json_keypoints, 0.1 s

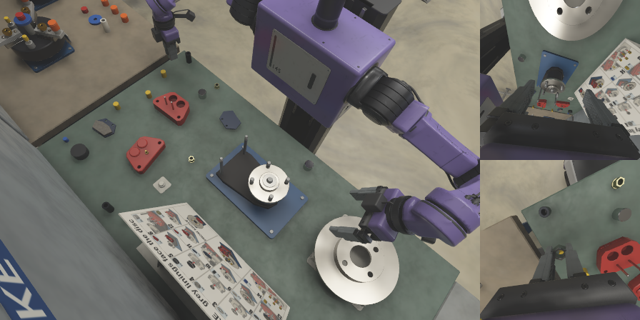R 260 -431 96, 0 0 -100, 20 98 0, 24. L 355 355 254, 9 -46 -88, 98 18 0, 94. Base. Camera 676 293 888, -34 -28 -90, -71 70 5
{"right": {"points": [260.2, -430.8, 215.7, 256.1, -452.2, 95.7, 264.8, -409.4, 95.7]}, "left": {"points": [344.8, 410.0, 359.9, 411.1, 364.6, 254.1, 298.9, 344.6, 253.8]}, "base": [0.0, 0.0, 0.000]}

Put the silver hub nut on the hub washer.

{"right": {"points": [271.8, -419.8, 233.5, 272.3, -439.5, 113.5, 271.9, -399.8, 113.5]}, "left": {"points": [344.9, 410.2, 359.6, 411.2, 364.7, 253.8, 299.0, 344.7, 253.5]}, "base": [0.0, 0.0, -0.001]}
